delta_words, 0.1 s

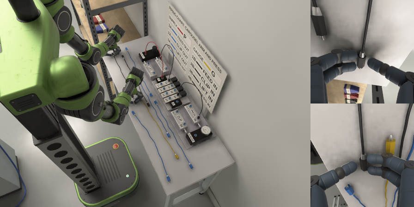R -128 1299 846, 19 98 -6, 91 -15 40, 16, tips 0 -17 129, 12 16 130, -12 16 130. L -312 1300 1268, -3 98 19, -89 6 -45, 17, tips 0 17 130, 12 -17 131, -12 -17 131. Base. Camera 2105, 0 84 54, 100 0 0

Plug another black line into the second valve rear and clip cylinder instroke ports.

R left 6 down 2 near 1 tipnear 5 cw 1 tipleft 3t500500500i500500500m500500500 L down 2 tipaway 0 open 1t500500500i500500501m500500500 B500500500
